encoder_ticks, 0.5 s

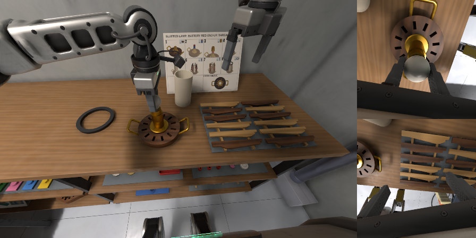R joints 112 43 -90 86 -75 106 -154, 473 -230 272, 0 0 -100, 33 -94 0, 110. L joints 98 22 -89 94 -82 94 155, 437 47 161, 0 1 -100, -99 13 0, 43. Torso joints 415. Base. Head -5 48. Camera 119 -7 426, 67 -6 -74, -9 -100 0
3325,2538,1023,3023,1200,3255,293,110,3168,2295,1033,3118,1112,3114,3813,43,415,0,0,2048,1990,2593

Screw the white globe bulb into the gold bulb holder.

3325,2538,1024,3025,1200,3256,294,110,3152,2296,1049,3121,1101,3125,3420,40,415,0,0,2048,1991,2593
